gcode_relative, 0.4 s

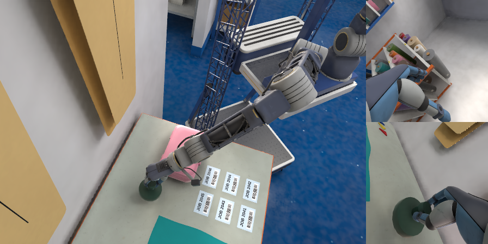R 339 -834 84, -5 -28 -96, -15 -95 28, 8, tips 19 25 104, 13 52 104, 5 38 52, -9 37 47. L 670 -81 566, 51 -85 15, -84 -53 -11, 81, tips 13 10 103, 18 -89 104, 3 -89 105, -11 -90 102. Camera 669 -968 953, -48 33 -81, 45 89 9

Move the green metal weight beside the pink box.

T1 G91 G1 X39.6 Y38.1 Z-20.1 A1.7 B-0.1 C2.8 S0.0
T2 G91 G1 X-0.3 Y0.2 Z0.1
